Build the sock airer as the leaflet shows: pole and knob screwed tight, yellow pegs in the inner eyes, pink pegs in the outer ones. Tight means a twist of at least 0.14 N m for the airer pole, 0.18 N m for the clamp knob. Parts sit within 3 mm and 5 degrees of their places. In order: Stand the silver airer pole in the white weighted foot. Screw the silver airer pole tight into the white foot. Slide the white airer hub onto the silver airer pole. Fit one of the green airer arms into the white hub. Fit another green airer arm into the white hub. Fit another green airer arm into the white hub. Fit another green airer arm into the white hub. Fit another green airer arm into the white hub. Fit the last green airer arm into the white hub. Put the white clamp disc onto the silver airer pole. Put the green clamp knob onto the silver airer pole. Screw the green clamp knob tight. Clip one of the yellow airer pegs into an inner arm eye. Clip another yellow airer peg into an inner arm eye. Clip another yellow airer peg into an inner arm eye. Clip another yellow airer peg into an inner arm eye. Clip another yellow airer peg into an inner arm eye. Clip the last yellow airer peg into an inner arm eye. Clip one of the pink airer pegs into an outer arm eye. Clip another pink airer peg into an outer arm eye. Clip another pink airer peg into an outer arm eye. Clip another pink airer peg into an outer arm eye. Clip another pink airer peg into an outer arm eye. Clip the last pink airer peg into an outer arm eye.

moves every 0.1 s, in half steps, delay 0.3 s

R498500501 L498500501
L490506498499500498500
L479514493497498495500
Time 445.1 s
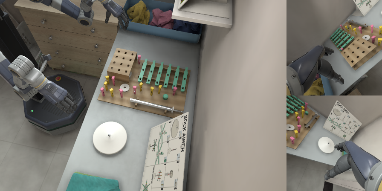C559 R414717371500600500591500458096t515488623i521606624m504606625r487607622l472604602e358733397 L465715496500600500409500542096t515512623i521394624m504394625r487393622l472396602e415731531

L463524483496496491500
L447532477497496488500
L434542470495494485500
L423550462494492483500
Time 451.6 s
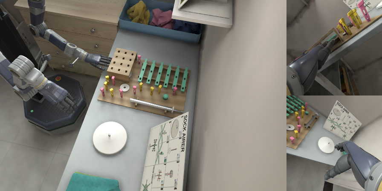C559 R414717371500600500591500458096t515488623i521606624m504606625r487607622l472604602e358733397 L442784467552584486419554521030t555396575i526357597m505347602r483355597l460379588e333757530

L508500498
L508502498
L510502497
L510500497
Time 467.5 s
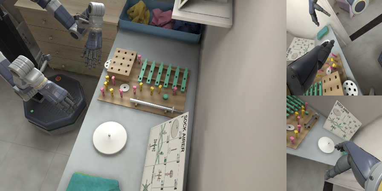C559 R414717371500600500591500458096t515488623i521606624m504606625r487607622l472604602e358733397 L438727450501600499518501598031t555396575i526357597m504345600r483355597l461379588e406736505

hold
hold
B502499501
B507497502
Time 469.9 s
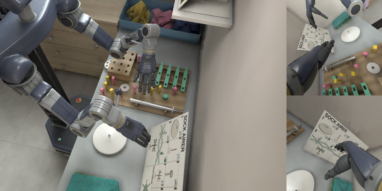C559 R496717332500600500596500473096t515488623i521606624m504606625r487607622l472604602e434733349 L507726412500600501509499600031t555396575i526357597m504345600r483355597l461379588e469732466

hold
hold
hold
hold
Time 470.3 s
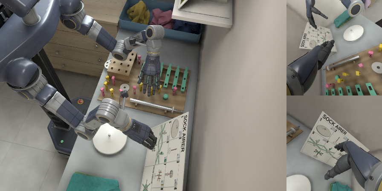C559 R500717330500600500597500474096t515488623i521606624m504606625r487607622l472604602e440733346 L510726411500600501508499600031t555396575i526357597m504345600r483355597l461379588e473732463

Lt501500500l500501500
Lt513509505i499505506m500503503r500501501
Lt523535522i497516515m500513512r501507507
Lt511565539i496525520m500532521r503517515l503502502
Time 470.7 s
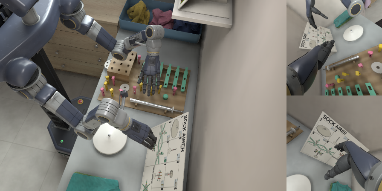C559 R500717331500600500597500474096t515488623i521606624m504606625r487607622l472604602e440733346 L510726411500600501508499600031t555396575i526357597m504345600r483355597l461379588e473732463

Lt475586544i496531520m500535519r504528519l507508507
Lt445581528m500528511r504529516l508508507
Lt452553510m500517505l507509507
Lt469526499i499505502m500511502r501510504
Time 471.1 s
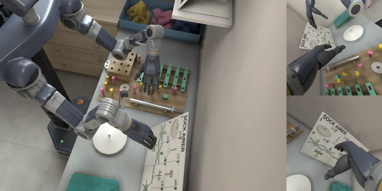C559 R500717331500600500597500474096t515488623i521606624m504606625r487607622l472604602e440733346 L510726411500600501508499600055t575442605i523377615m504368618r485367609l463384593e473732463

Lt487511498
Lt493505498
Ri499500500m500492500r500498500 Lt497502499
Ri497500500m500470494r500475500l501490505
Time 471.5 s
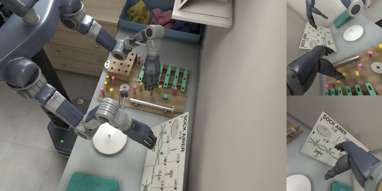C559 R500717331500600500597500474096t515488623i521606624m504606625r487607622l472604602e440733346 L510726411500600501508499600096t520509624i521394624m504392625r488392621l471396602e473732463

Ri495500500m501447474r501445484l504460505
Ri495500500m502449453r502441458l507438483
Rm502471458r502463446l506449456
Rr501488463l503477457
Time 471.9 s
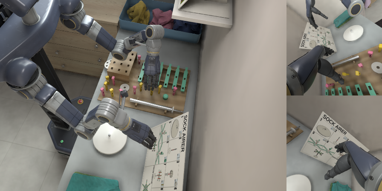C559 R500717331500600500597500474092t515488623i519606624m504584622r487590622l472598606e440733346 L510726411500600501508499600096t515512623i521395624m504394625r488393622l472396602e473732463

Rm500499492r501499485l500498474
Rr500501497l500500494
Rm500500499r500500498l501500498
Rr500500499l501500498
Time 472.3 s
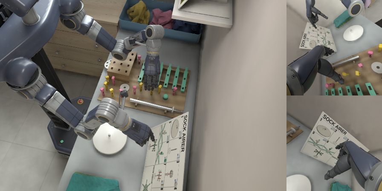C559 R500717331500600500597500474072t515488623i515605624m506544576r490540568l479538566e440733346 L510726411500600501508499600096t515512623i521395624m504394625r488393622l472396602e473732463

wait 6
R498500501
R498496501 L498502501
R498490501e500488500 Le494496502
R498482501e498480501 Le491492505
R498476501e498476501 Le489488505
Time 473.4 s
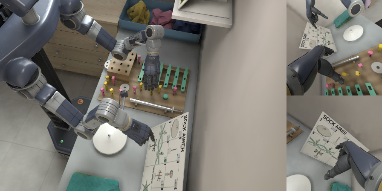C559 R500717331500600500597500474072t515488623i515605624m506544574r490540566l479539560e440733346 L510726411500600501508499600096t515512623i521395624m504394625r488393622l472396602e473732463

R496474501e500472500 Le487488506
R499468502e500466500 L499504502e483486507
R499464502e500462500 Le481482508
R498462501e500460500 L498502501e481480508
